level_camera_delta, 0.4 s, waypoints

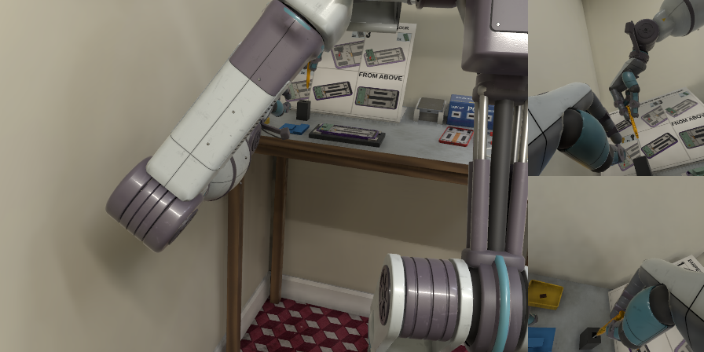R 136 270 1551, -4 100 4, -70 -6 71, 0, tips 22 46 153, 24 69 155, 9 56 79. L 69 349 1432, 44 36 82, 4 91 -42, 0, tips 22 -45 154, 25 -71 155, 9 -55 93. Base. Camera 1254, 1 37 93, 100 -3 0

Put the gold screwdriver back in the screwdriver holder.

R493510514500500500500t504520493i503482493m500500500 L500500500500500501501t500500500i500500501m500500500 B500500500
